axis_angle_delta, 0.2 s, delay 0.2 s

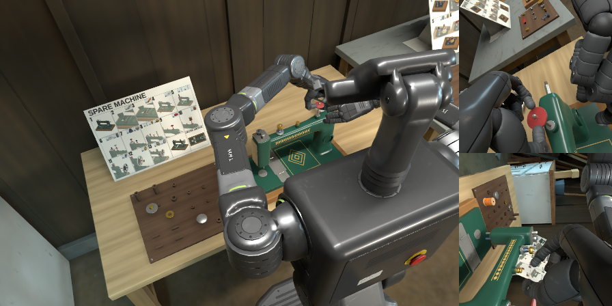R 400 -213 281, 66 32 -68, -27 94 19, 10, tips 15 29 124, 15 64 125, 6 43 75, -10 40 66, -22 39 59. L 480 -223 269, -8 -6 -100, -18 98 -5, 15, tips 17 -25 107, 17 -67 108, 6 -45 64, -10 -42 58, -22 -42 52. Base. Camera -245 318 1036, 64 -18 -75, -36 -93 -8

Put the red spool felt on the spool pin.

right position: 0.0 0.0 0.0; rotation: -0.90 -0.42 -0.11 0.1; gripper: 1.0; thumb: 0.0 0.0 0.0; index: -0.1 0.1 0.1; middle: 0.0 0.0 0.0; ring: 0.0 0.0 -0.1; little: 0.0 0.0 0.0
left position: 0.1 0.0 -1.1; gripper: 1.1; thumb: 0.0 -0.2 -0.1; index: 0.1 0.4 -0.2; middle: 0.0 0.0 0.0; ring: 0.0 0.0 0.0; little: 0.1 0.1 0.1
base: 0.0 0.0 0.0
